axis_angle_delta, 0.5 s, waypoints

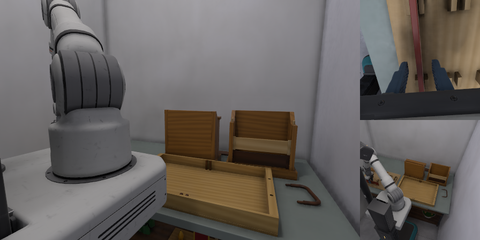R 291 481 57, -1 0 -100, 100 8 -1, 38. Base. Camera -180 -320 343, 88 46 -15, 46 -89 -1

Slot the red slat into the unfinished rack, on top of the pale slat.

position: 0.0 0.0 -1.7; rotation: 0.89 -0.45 0.03 0.1
